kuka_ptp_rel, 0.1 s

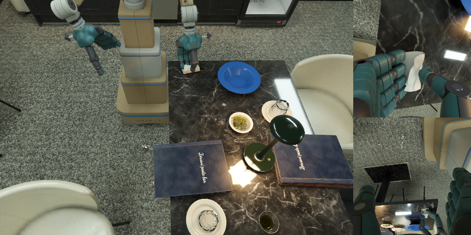R joints -7 -4 105 18 -95 -172, 348 -134 881, 5 37 -93, -99 15 0, 156, tips 0 -96 181, 43 93 184, 14 93 184, -14 93 184, -43 93 184. L joints -23 1 99 -1 -57 -170, 306 308 775, 33 9 -94, 91 25 35, 25, tips 0 28 180, 43 -24 183, 14 -24 183, -14 -24 183, -43 -24 183. Torso joints 725. Camera 1159 179 1630, -51 4 -86, 3 100 2

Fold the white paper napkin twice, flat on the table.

L: PTP_REL {A1 -0.21, A2 0.02, A3 0.05, A4 0.23, A5 0.36, A6 -0.23}
L: GRIP(0.0)
L: SET_thumb({thumb_x 0.0, thumb_y -3.7, thumb_z -1.7})
L: SET_index({index_x 0.0, index_y 2.1, index_z -0.5})
L: SET_middle({middle_x 0.0, middle_y 2.1, middle_z -0.5})
L: SET_ring({ring_x 0.0, ring_y 2.1, ring_z -0.5})
L: SET_little({little_x 0.0, little_y 2.1, little_z -0.5})
